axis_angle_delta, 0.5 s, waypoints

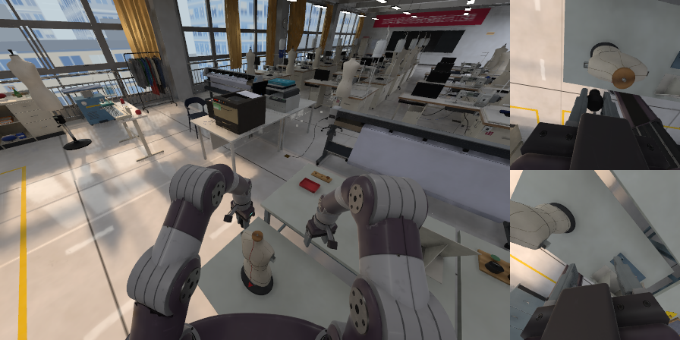R 405 -236 521, 0 1 -100, 22 -98 -1, 68. L 477 65 529, 0 1 -100, -67 -75 -1, 28. Base. Camera 30 1 1176, 79 2 -61, 3 -100 0

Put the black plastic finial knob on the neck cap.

right position: 0.0 -0.1 0.0; rotation: -0.99 0.04 0.15 0.3
left position: -2.1 -6.1 0.4; rotation: -0.88 0.47 -0.12 0.4; gripper: 1.9
base: 0.0 0.0 0.0
